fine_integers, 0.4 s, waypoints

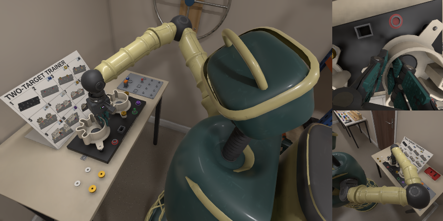R 578 -18 98, 0 0 -100, 30 95 0, 12. Base. Camera 101 324 737, 31 -64 -70, -85 -51 9
57847,-1816,9804,4778,31044,1,1224,0,0,0

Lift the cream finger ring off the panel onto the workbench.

57804,-1641,11906,4763,31011,25,35,15,8,-1
